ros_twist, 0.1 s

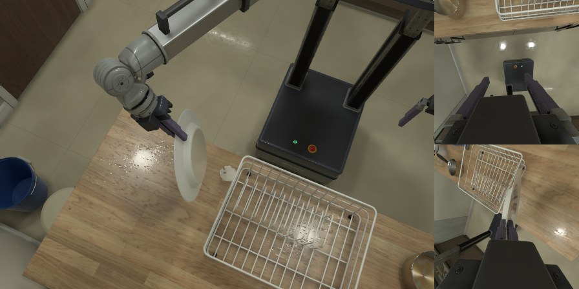R 763 -375 1255, -5 49 -87, 33 -82 -47, 3. L 485 169 1225, -1 0 -100, 0 -100 0, 80. Camera 1030 -167 2047, -33 -14 -93, -40 92 1

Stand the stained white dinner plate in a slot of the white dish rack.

right_twist: {linear: {x: 0.053, y: 0.136, z: 0.075}, angular: {x: 0.53, y: 0.15, z: -0.38}}
right_gripper: {position: 0.000}
left_twist: {linear: {x: 0.000, y: 0.000, z: 0.000}, angular: {x: 0.00, y: 0.00, z: 0.00}}
left_gripper: {position: 0.080}
